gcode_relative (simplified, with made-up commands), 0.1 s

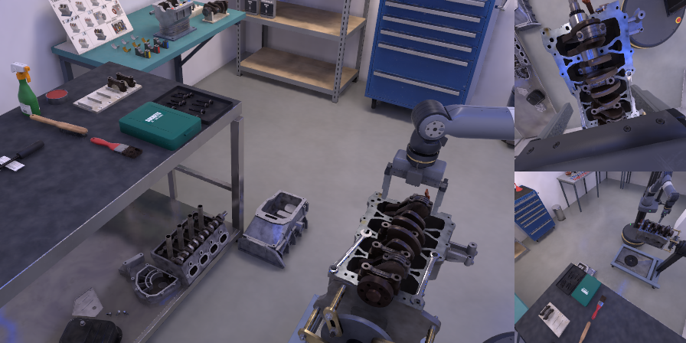R 639 150 1094, 0 0 -100, -98 20 0, 110. Base. Camera 744 1148 1864, 21 -77 -60, -96 -28 2

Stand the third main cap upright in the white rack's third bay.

G91 G1 X0.8 Y-0.7 Z-1.1
